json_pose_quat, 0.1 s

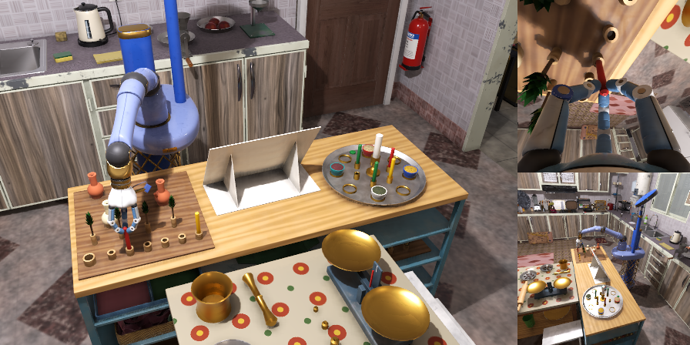R 718 -197 118, 21 -11 -97, 97 -9 22, 10, tips 0 -13 146, 11 6 146, -11 6 146. Base. Camera 1935 -182 1176, -76 27 -59, 34 94 0
{"arm": {"position": [0.718, -0.197, 0.118], "rotation": [0.111, 0.736, 0.666, 0.044], "gripper": 0.010, "thumb": [0.000, -0.013, 0.146], "index": [0.011, 0.006, 0.146], "middle": [-0.011, 0.006, 0.146]}, "base": [0.000, 0.000, 0.000]}

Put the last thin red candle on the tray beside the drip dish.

{"arm": {"rotation": [0.111, 0.737, 0.665, 0.043], "gripper": 0.000, "thumb": [0.000, -0.006, 0.143], "index": [0.001, 0.001, 0.140], "middle": [-0.001, 0.000, 0.141]}}
